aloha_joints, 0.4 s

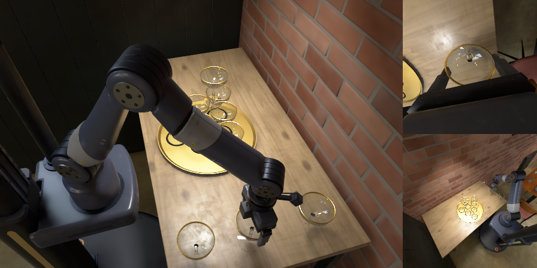R joints 31 41 83 0 56 -30, 469 -246 123, -1 1 -100, -2 -100 -1, 99. Torso joints 514. Base. Camera 235 -555 888, 18 64 -74, 96 -28 -1
[0.542, 0.724, 1.449, 0.001, 0.978, -0.526, 0.90, 0.514, 0.000, 0.000, 0.000]

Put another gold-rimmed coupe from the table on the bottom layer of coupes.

[0.442, 0.548, 1.530, 0.002, 1.073, -0.427, 0.88, 0.515, 0.000, 0.000, 0.000]
